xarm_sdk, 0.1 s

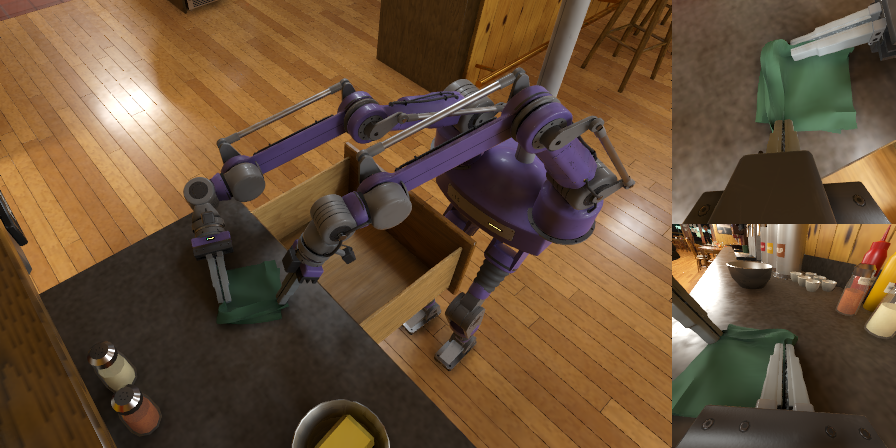R 757 -124 278, 36 87 -34, 93 -38 0, 3. L 660 -50 274, 44 -17 -88, -36 -93 0, 2. Camera 919 422 1149, -42 -49 -77, -77 64 1
right.set_servo_cartesian([756.8, -124.1, 277.9, -179.7, -70.0, 67.4])
right.set_gripper_position(33)
left.set_servo_cartesian([659.9, -50.4, 274.2, -179.9, -28.0, -21.4])
left.set_gripper_position(19)

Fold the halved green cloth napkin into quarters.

right.set_servo_cartesian([757.3, -124.0, 277.5, -179.7, -70.0, 67.4])
right.set_gripper_position(57)
left.set_servo_cartesian([660.7, -49.9, 272.3, -179.8, -27.9, -21.4])
left.set_gripper_position(0)
